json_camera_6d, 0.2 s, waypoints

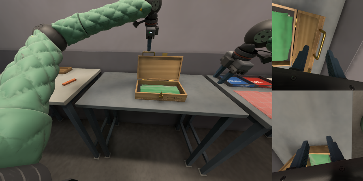R 432 -63 476, -7 64 76, -8 76 -65, 40. L 84 -286 594, 3 61 79, 8 -79 61, 40. Head 16 34. Camera 380, 0 -82 -57
{"right": {"position": [0.432, -0.063, 0.476], "rotation": [0.994, 0.108, -0.003, -0.085, 0.759, -0.646], "gripper": 0.040}, "left": {"position": [0.084, -0.286, 0.594], "rotation": [-0.996, -0.041, 0.074, 0.078, -0.792, 0.606], "gripper": 0.040}, "head": [0.280, 0.594]}

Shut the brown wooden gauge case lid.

{"right": {"position": [0.434, -0.064, 0.474], "rotation": [0.995, 0.100, -0.009, -0.082, 0.754, -0.651], "gripper": 0.040}, "left": {"position": [0.083, -0.289, 0.601], "rotation": [-0.996, -0.040, 0.077, 0.079, -0.792, 0.606], "gripper": 0.040}, "head": [0.278, 0.593]}
